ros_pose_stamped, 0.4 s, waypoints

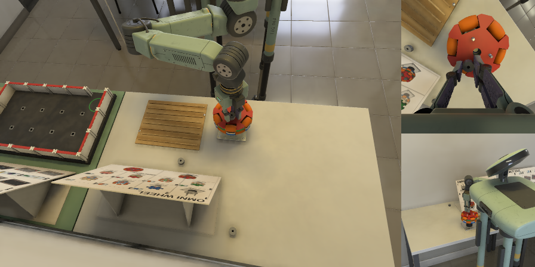R 579 18 141, 0 0 -100, -65 76 0, 22. Base. Camera 1018 71 838, -45 -18 -88, -17 98 -12
pose: {position: {x: 0.5792, y: 0.0181, z: 0.1415}, orientation: {x: 0.347, y: -0.938, z: -0.001, w: 0.001}}
gripper: {position: 0.0224}
base: {forward: 0.0000, left: 0.0000, turn_left: 0.000}

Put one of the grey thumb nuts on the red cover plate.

pose: {position: {x: 0.5793, y: 0.0181, z: 0.1342}, orientation: {x: 0.347, y: -0.938, z: -0.001, w: 0.001}}
gripper: {position: 0.0004}
base: {forward: -0.0002, left: -0.0001, turn_left: 0.000}
